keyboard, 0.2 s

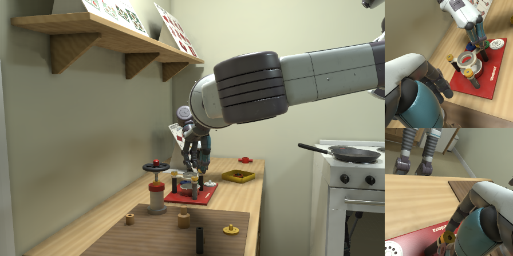R 37 343 1371, -1 100 -2, 47 -1 -88, 9, tips 23 38 153, 23 79 154, 9 56 79. L 18 268 1114, 0 100 0, 52 0 -85, 49, tips 21 -23 153, 30 -93 155, 6 -93 154. Base. Camera 457, 0 12 99, 100 1 0

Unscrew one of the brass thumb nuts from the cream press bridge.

R> a1 r2 q6 x9 thumb -1 0 0 middle 0 0 -1
